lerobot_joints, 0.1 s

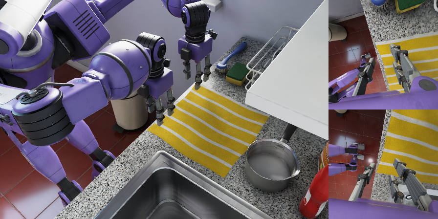R joints 137 29 -84 99 -75 82 9, 449 181 67, 0 0 -100, 100 -1 0, 50. L joints -32 105 66 115 103 -86 -59, 452 390 67, -1 0 -100, 100 -1 -1, 50. Torso joints 355. Camera 919 -295 768, -47 51 -72, 78 62 -7
{"right_j1.pos": 136.7, "right_j2.pos": 29.4, "right_j3.pos": -83.8, "right_j4.pos": 99.1, "right_j5.pos": -75.1, "right_j6.pos": 82.2, "right_j7.pos": 8.6, "right_grip.pos": 39, "left_j1.pos": -31.5, "left_j2.pos": 105.5, "left_j3.pos": 66.3, "left_j4.pos": 114.8, "left_j5.pos": 103.4, "left_j6.pos": -86.4, "left_j7.pos": -58.6, "left_grip.pos": 39, "t1.pos": 355.0}

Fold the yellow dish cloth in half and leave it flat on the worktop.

{"right_j1.pos": 136.6, "right_j2.pos": 29.4, "right_j3.pos": -83.8, "right_j4.pos": 99.1, "right_j5.pos": -75.2, "right_j6.pos": 82.1, "right_j7.pos": 8.4, "right_grip.pos": 39, "left_j1.pos": -31.5, "left_j2.pos": 105.5, "left_j3.pos": 66.3, "left_j4.pos": 114.8, "left_j5.pos": 103.4, "left_j6.pos": -86.2, "left_j7.pos": -58.4, "left_grip.pos": 39, "t1.pos": 355.0}
